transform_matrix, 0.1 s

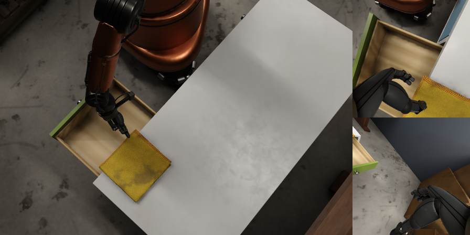R 428 -168 709, -1 0 -100, 100 0 -1, 81, tips 13 -10 103, 18 89 104, 3 90 105, -11 90 102. L 519 333 479, 24 78 -57, 10 57 82, 50, tips 13 -8 105, 20 -70 106, 6 -71 105, -8 -34 55. Camera 595 685 1678, -18 -20 -96, -66 75 -3
right matrix: 0.000 1.000 -0.006 0.428 1.000 0.000 0.004 -0.168 0.004 -0.006 -1.000 0.709; gripper: 0.081; thumb: 0.013 -0.010 0.103; index: 0.018 0.089 0.104; middle: 0.003 0.090 0.105; ring: -0.011 0.090 0.102
left matrix: -0.966 0.100 0.238 0.519 0.252 0.569 0.783 0.333 -0.057 0.816 -0.575 0.479; gripper: 0.050; thumb: 0.013 -0.008 0.105; index: 0.020 -0.070 0.106; middle: 0.006 -0.071 0.105; ring: -0.008 -0.034 0.055

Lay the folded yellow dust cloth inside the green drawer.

left matrix: -0.966 0.099 0.239 0.518 0.252 0.569 0.783 0.344 -0.058 0.816 -0.575 0.460; index: 0.020 -0.071 0.106; middle: 0.005 -0.071 0.106; ring: -0.008 -0.034 0.056
